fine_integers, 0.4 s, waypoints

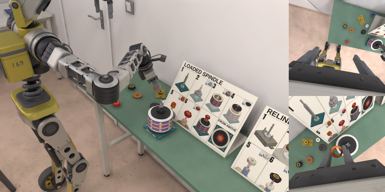R 420 -409 224, 38 -19 -90, -44 -90 0, 33. L 404 -12 471, 0 0 -100, 0 -100 0, 110. Base. Camera -264 -1153 893, 51 63 -58, 78 -63 0
42008,-40883,22438,28926,-6733,6469,3265,40368,-1231,47088,31402,23,10,11000,0,0,0

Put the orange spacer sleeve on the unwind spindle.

40804,-45660,20643,28840,-7079,6433,2275,40372,-1231,47089,31408,23,18,11000,1,3,0
